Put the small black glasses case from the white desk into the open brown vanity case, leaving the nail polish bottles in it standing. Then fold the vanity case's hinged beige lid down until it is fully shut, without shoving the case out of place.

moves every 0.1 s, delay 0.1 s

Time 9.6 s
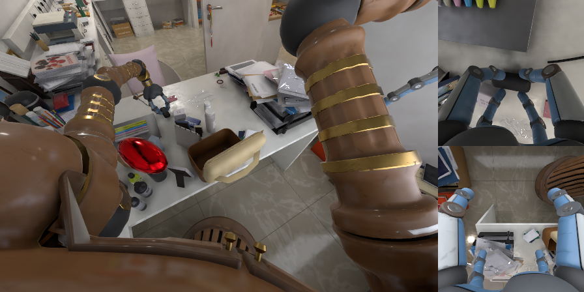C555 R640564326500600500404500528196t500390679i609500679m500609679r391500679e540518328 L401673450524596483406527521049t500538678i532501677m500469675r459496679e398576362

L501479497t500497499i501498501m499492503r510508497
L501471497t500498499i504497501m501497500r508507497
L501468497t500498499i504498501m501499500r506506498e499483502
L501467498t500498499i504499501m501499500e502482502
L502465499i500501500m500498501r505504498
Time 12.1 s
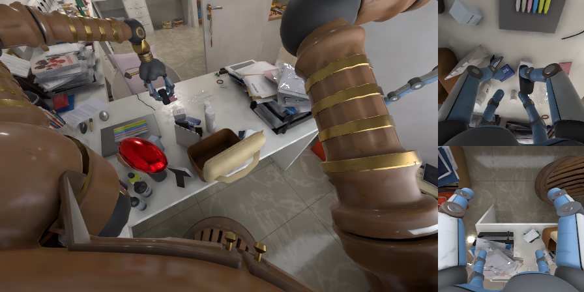C555 R640564326500600499404500528196t500390679i609500679m500609679r391500679e540518328 L427622419508600500403508525058t500541679i534500677m500463677r459498679e366527332

L535495459505501504500e493505494
L536494458505500504500e497503498
L535495458505500504500e499506502
L535496458505501505500e504505507
L535496458504501505500e509501511
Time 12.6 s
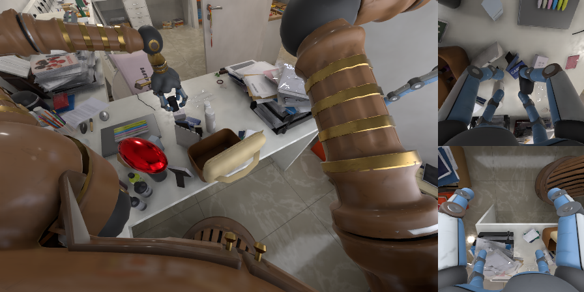C555 R640564326500600500404500528196t500390679i609500679m500609679r391500679e540518328 L445619397499599511403496526058t500541679i534500677m500463677r459498679e364527330

L535496458504501504500e511507515
L534496459505500504500e516503518
L534498459505500505500e523498523
L535500458505501505500e527509530
L535503458504501504500e533511533
